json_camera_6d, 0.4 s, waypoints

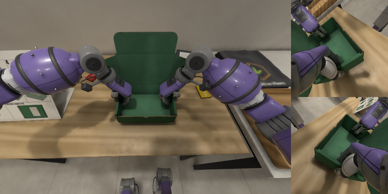R 118 20 496, 27 55 79, -96 16 22, 5, tips 16 35 124, 24 55 125, 7 55 125, -10 42 56. L -116 22 492, -28 55 79, -96 -15 -23, 5, tips 15 -36 124, 24 -56 125, 5 -56 124, -10 -43 56. Base. Head 0 55. Camera 1260, 0 -57 -82
{"right": {"position": [0.118, 0.020, 0.496], "rotation": [0.009, 0.820, -0.572, -0.963, 0.162, 0.217], "gripper": 0.005, "thumb": [0.016, 0.035, 0.124], "index": [0.024, 0.055, 0.125], "middle": [0.007, 0.055, 0.125], "ring": [-0.010, 0.042, 0.056]}, "left": {"position": [-0.116, 0.022, 0.492], "rotation": [0.012, 0.820, -0.572, -0.961, -0.148, -0.232], "gripper": 0.005, "thumb": [0.015, -0.036, 0.124], "index": [0.024, -0.056, 0.125], "middle": [0.005, -0.056, 0.124], "ring": [-0.010, -0.043, 0.056]}, "base": [0.000, 0.000, 0.000], "head": [0.000, 0.959]}

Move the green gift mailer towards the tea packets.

{"right": {"position": [0.117, 0.021, 0.496], "rotation": [0.012, 0.820, -0.572, -0.961, 0.168, 0.221], "gripper": 0.000, "thumb": [0.017, 0.055, 0.116], "index": [0.022, 0.044, 0.121], "middle": [0.005, 0.048, 0.120], "ring": [-0.010, 0.041, 0.057]}, "left": {"position": [-0.116, 0.022, 0.492], "rotation": [0.012, 0.821, -0.571, -0.960, -0.149, -0.235], "gripper": 0.000, "thumb": [0.017, -0.057, 0.116], "index": [0.022, -0.046, 0.121], "middle": [0.005, -0.048, 0.120], "ring": [-0.010, -0.043, 0.056]}, "base": [0.078, -0.016, 0.017], "head": [0.003, 0.957]}
